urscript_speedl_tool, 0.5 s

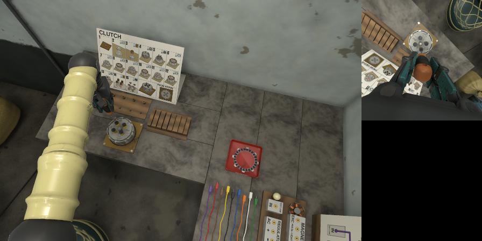R -295 803 424, -2 100 -2, -99 -3 -14, 31. Base. Camera 1071, 0 91 40, 100 0 0

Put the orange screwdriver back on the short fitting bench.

speedl(in_tool([0.002, 0.001, -0.013, 0.00, 0.00, 0.00]), a=5)
rq_move(255)
set_base([0.000, 0.000, 0.000])
